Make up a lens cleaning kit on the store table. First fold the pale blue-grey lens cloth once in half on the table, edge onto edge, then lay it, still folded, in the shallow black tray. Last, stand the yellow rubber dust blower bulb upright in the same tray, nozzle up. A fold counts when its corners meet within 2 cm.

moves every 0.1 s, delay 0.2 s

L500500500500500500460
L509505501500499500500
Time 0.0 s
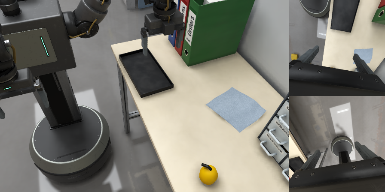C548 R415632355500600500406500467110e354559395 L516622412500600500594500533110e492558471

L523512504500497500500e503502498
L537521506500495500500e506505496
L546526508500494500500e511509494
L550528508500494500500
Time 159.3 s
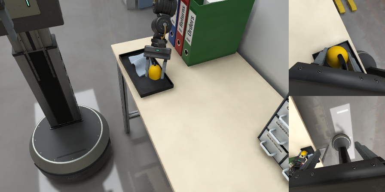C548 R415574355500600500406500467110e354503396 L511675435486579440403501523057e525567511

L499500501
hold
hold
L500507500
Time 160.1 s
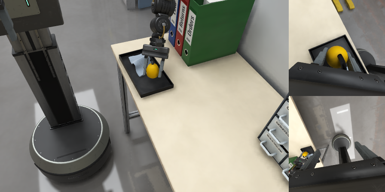C548 R415574355500600500406500467110e354502396 L510679439485579441403500526057e526569511

L500519500500500501500
L499512500
hold
hold
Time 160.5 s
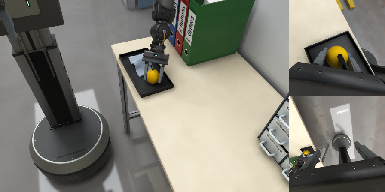C548 R415574355500600500406500467110e354502396 L510686439484579441403499526057e527576509

hold
L500501500500500500528
hold
hold
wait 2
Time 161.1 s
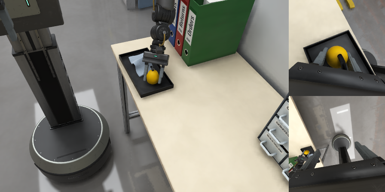C548 R415574355500600500406500467110e354502396 L510687439484579441403499526065e527576509

L500499500
hold
hold
hold
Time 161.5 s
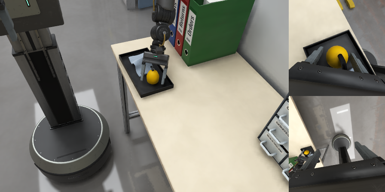C548 R415574355500600500406500467110e354502396 L510687439484579441403499526085e527576509

hold
L500497500
L500485500
L501472500500500499500
L502460499
L504455498
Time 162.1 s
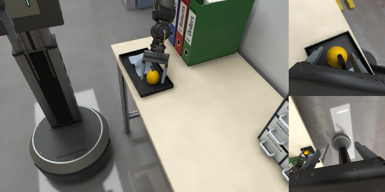C548 R415574355500600500406500467110e354502396 L510684439484579441403500526085e526574510

L508455496500501500500
L510460495
L510468495
L508475496
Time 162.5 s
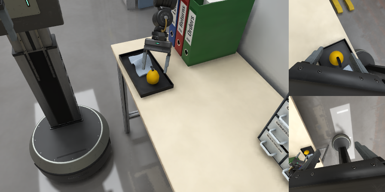C548 R415574355500600500406500467110e354502396 L513666438484579441404500526085e523557513

L504485498
L501494499
hold
hold
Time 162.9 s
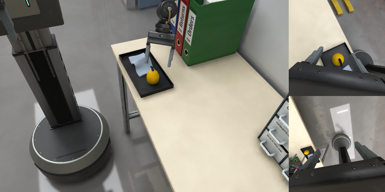C548 R415574355500600500406500467110e354502396 L515659437484579441404500526085e521552514

hold
L500500500
hold
hold
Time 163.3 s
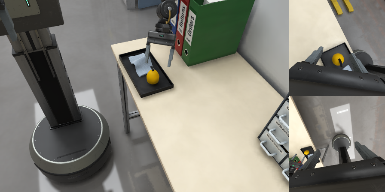C548 R415574355500600500406500467110e354502396 L515659436484579441404500526085e521552514

hold
hold
hold
hold
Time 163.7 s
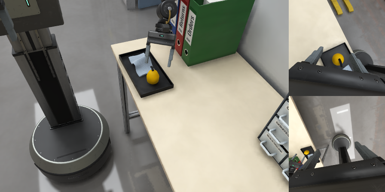C548 R415574355500600500406500467110e354502396 L515659436484579441404500526085e521552514

done
